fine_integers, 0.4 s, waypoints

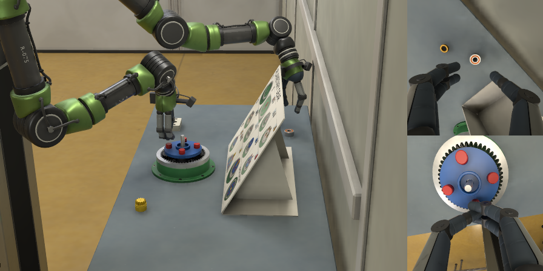R 349 132 99, 0 0 -100, -3 -100 0, 0, tips 0 4 137, 12 -3 139, -12 -3 139. L 680 418 103, 0 0 -100, 67 -74 0, 51, tips 0 35 145, 12 -34 146, -12 -33 147. Base. Camera 748 -1570 852, -16 91 -39, 99 16 -2
34851,13220,9949,31411,-534,-36,0,0,363,13651,1151,-295,13864,-1152,-301,13868,67969,41819,10275,-29306,-11275,-40,5103,0,3463,14527,1152,-3352,14643,-1151,-3348,14676,0,0,0

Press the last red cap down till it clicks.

34870,13430,9886,31411,-534,-36,2328,0,-2137,14551,1152,2005,14664,-1152,1999,14668,67982,41805,10265,-29303,-11274,-41,5151,0,3417,14534,1151,-3382,14645,-1151,-3379,14678,9,8,1
